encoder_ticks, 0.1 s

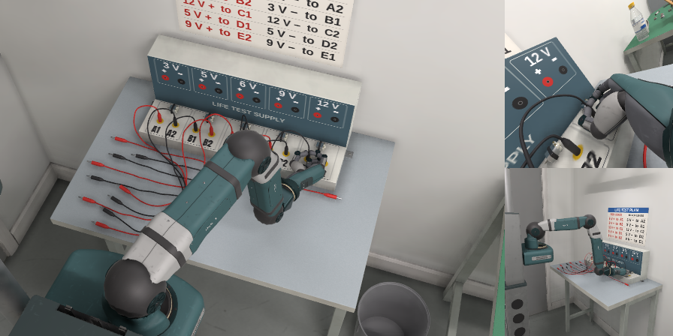R joints 17 74 98 -72 82, 694 -160 69, 91 34 -22, 35 -94 1, 0, tips 20 37 104, 19 54 107, 7 44 68. Torso joints 706. Base. Camera -316 -374 1517, 52 20 -83, 36 -93 0
2244,2893,3161,1228,2982,0,20,37,104,19,54,107,7,44,68,706,0,0,2048

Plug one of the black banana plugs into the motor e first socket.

2245,2898,3159,1230,2983,0,18,33,105,18,60,107,7,43,73,706,0,0,2048
